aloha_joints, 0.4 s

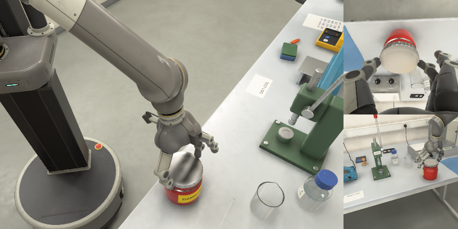R joints -44 45 16 84 -34 47 -73, 471 562 138, 18 17 -97, -65 76 1, 97, tips 0 -65 176, 30 94 176, 0 55 178, -30 94 176. Torso joints 880. Camera 828 469 768, -65 10 -75, 16 99 0
[-0.772, 0.782, 0.276, 1.471, -0.589, 0.813, -1.272, 0.64, 0.000, -0.065, 0.176, 0.030, 0.094, 0.176, 0.000, 0.055, 0.178, -0.030, 0.094, 0.176, 0.880]

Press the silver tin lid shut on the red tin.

[-0.775, 0.797, 0.272, 1.472, -0.591, 0.793, -1.259, 0.54, 0.000, -0.041, 0.175, 0.030, 0.095, 0.176, 0.000, 0.021, 0.173, -0.030, 0.095, 0.176, 0.880]
